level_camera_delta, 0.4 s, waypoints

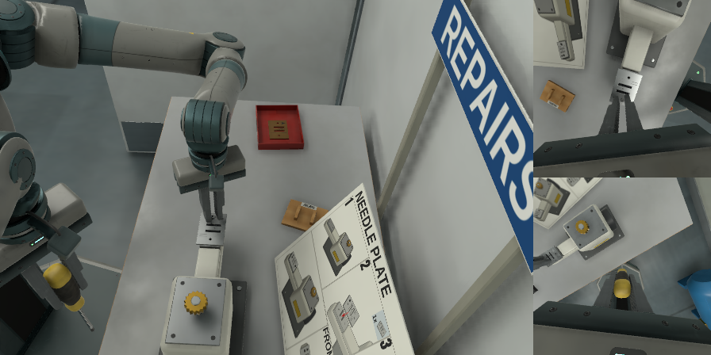R -260 579 285, 0 100 0, -65 0 -76, 29. L -81 745 547, 0 100 0, -92 -1 -39, 13. Base. Camera 870, 3 75 66, 100 -4 0

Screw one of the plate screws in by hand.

R500500501500500500471 L500500500500500500492 B500500500
